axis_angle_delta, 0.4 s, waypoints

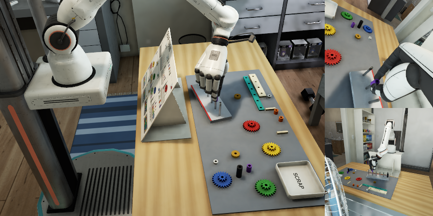R 612 -58 95, -2 -3 -100, -47 -88 4, 2, tips 21 48 177, 23 80 179, 9 63 95, -14 59 84, -31 58 76. Base. Camera 427 -1044 842, -2 78 -63, 100 -3 -7

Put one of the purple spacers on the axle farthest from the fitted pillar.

position: 0.0 0.0 -1.0; rotation: -0.26 -0.37 0.89 0.3; gripper: 0.0; thumb: 0.1 0.7 -0.2; index: 0.1 -0.5 -0.2; middle: 0.0 0.0 0.0; ring: 0.0 0.0 0.0; little: 0.1 0.0 0.1
base: 0.0 0.0 0.0
